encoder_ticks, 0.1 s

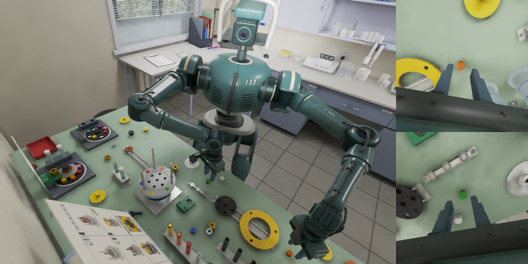R joints 86 18 -105 112 -100 76 135, 340 -15 53, 0 1 -100, -64 -77 -1, 33. L joints 87 47 -104 75 92 -74 -37, 539 327 53, 1 1 -100, 91 42 1, 33. Torso joints 385. Base. Camera 889 44 739, -75 -18 -63, -28 96 7
3026,2257,854,3325,912,2913,3588,33,3040,2586,862,2907,3091,1210,1626,33,385,0,0,2048

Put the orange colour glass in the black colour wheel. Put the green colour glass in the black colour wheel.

3009,2256,838,3314,890,2898,3585,33,3024,2574,853,2895,3089,1232,1627,33,392,0,0,2048
